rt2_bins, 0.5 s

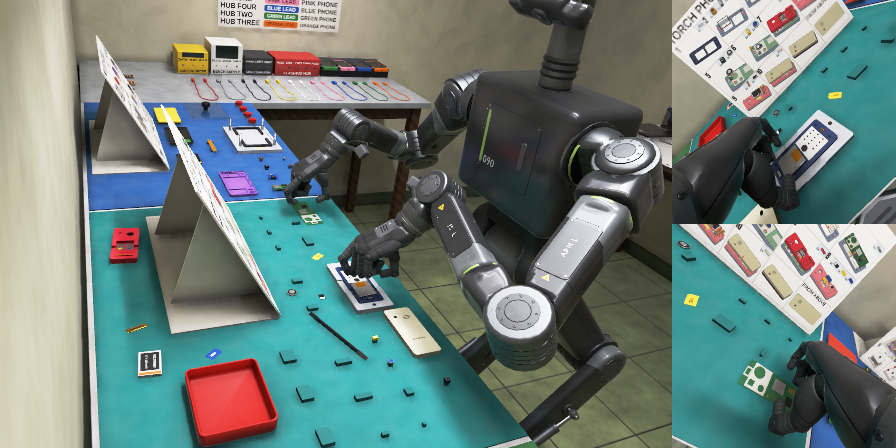R 341 -344 24, 0 0 -100, 100 3 0, 30, tips 16 16 107, 16 78 108, 6 44 74, -10 40 66, -22 39 59. L 342 4 37, 0 -1 -100, -97 24 0, 28, tips 16 -17 108, 16 -75 107, 6 -43 74, -10 -40 65, -22 -39 59. Base. Camera 815 792 634, -39 -79 -47, -92 38 12

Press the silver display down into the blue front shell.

0 128 128 128 128 128 128 176 128 128 128 128 128 128 128 128 128 128 128 128 128 128 128 131 128 115 127 127 167 186 128 128 128 128 128 129 128 128 128 128 128 128 128 128 128 128 128 128
